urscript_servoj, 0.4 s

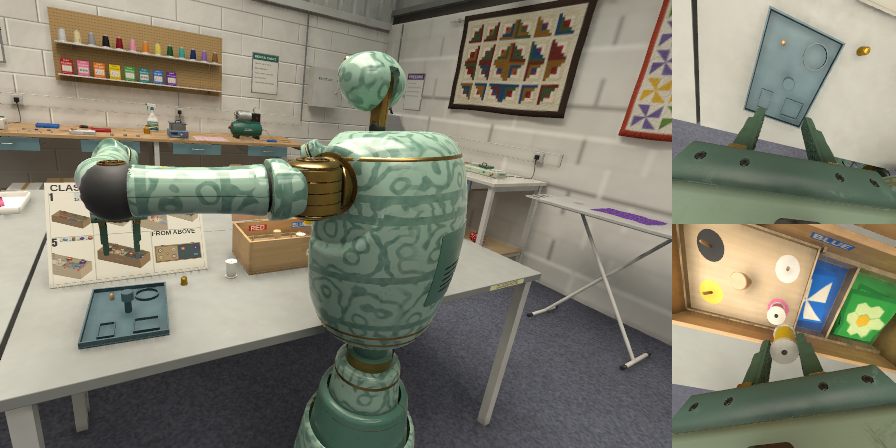R joints 73 56 -64 121 126 -127 105, 411 -256 994, 0 0 -100, 0 -100 0, 34. L joints 93 55 -87 89 -128 109 -25, 521 342 993, 0 0 -100, -41 -91 0, 52. Torso joints 339. Base. Camera -305 781 1368, 48 -82 -31, -84 -53 10
servoj([1.2687, 0.9857, -1.1189, 2.1046, 2.2032, -2.2111, 1.8385]) # right
rq_move(177) # right
servoj([1.6151, 0.9574, -1.5168, 1.5569, -2.2265, 1.9009, -0.4398]) # left
rq_move(135) # left
set_torso([0.339])
set_base([0.000, 0.000, 0.0000])

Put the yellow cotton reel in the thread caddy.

servoj([1.3240, 0.7058, -1.1678, 1.8702, 2.1577, -2.2559, 1.8970]) # right
rq_move(255) # right
servoj([1.6123, 0.9572, -1.5164, 1.5556, -2.2255, 1.8983, -0.4396]) # left
